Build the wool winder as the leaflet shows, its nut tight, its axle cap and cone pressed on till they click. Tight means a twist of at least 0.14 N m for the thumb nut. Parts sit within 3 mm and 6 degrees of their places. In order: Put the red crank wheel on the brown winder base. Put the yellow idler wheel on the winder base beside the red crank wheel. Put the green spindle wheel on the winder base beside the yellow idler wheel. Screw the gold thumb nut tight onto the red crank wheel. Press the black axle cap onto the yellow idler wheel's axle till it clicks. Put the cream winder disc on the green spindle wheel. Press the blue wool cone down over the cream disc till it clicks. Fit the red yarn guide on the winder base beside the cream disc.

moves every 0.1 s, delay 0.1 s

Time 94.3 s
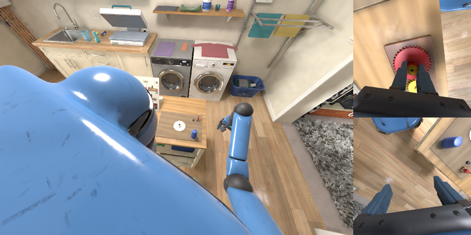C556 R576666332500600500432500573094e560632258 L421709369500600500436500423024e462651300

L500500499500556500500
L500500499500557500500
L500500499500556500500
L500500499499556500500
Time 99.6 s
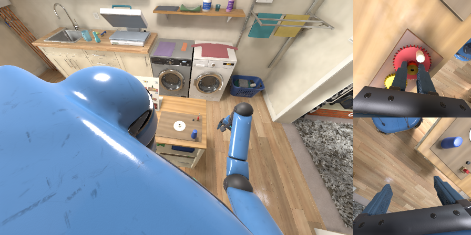C556 R577666333500600500432500573094e560632258 L422709369499600500518500402025e462651300

L501500499500556500500
L501500499500556500500
L501500499500557500500
L501499498500556500500
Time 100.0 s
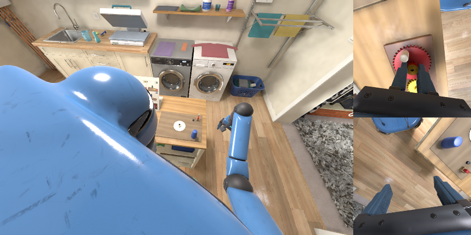C556 R577666332500600500432500573094e560632258 L421709369499600500428500430025e462651300

L501499498499556500500
L500499498499556500500
L500499498499556500500
L500499498500556500500
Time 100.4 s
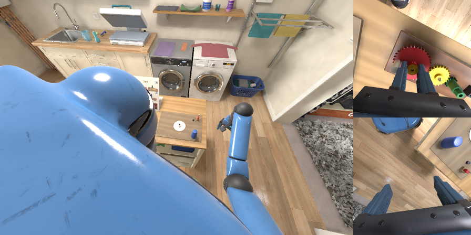C556 R576666332500600500432500573094e560632258 L422709369500600500400500510025e462651300

L500499498500556500500
L500499498499556500500
L499499498499557500500
L499499498500556500500
